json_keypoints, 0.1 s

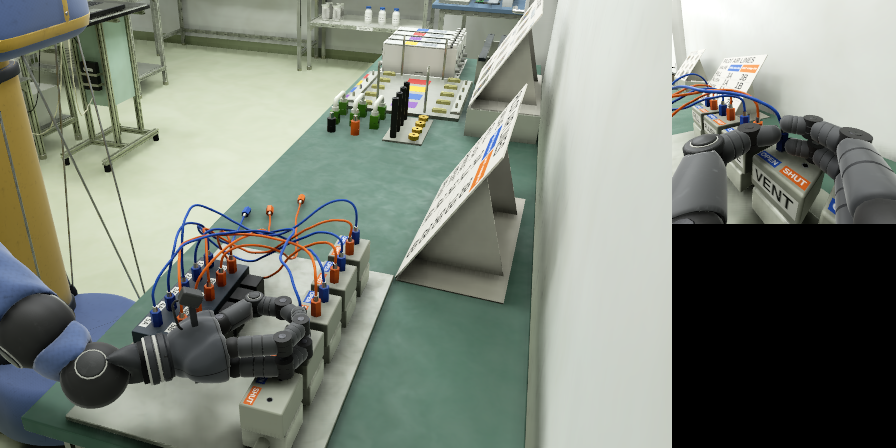R 980 -625 114, 79 61 3, 61 -79 6, 1, tips 0 -15 160, 15 4 160, -15 12 161. Camera 1176 -1233 622, -22 84 -49, 97 26 2
{"arm": {"points": [885.3, -698.6, 110.7, 974.0, -617.2, 113.1, 986.7, -633.6, 114.3], "thumb": [0.0, -15.0, 159.7], "index": [15.2, 4.4, 159.9], "middle": [-15.2, 12.1, 161.0]}}

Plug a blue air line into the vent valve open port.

{"arm": {"points": [886.2, -698.4, 98.2, 975.2, -617.4, 100.5, 987.4, -633.3, 101.6], "thumb": [0.0, 3.7, 146.6], "index": [15.2, -7.6, 151.8], "middle": [-15.2, -4.2, 151.7]}}
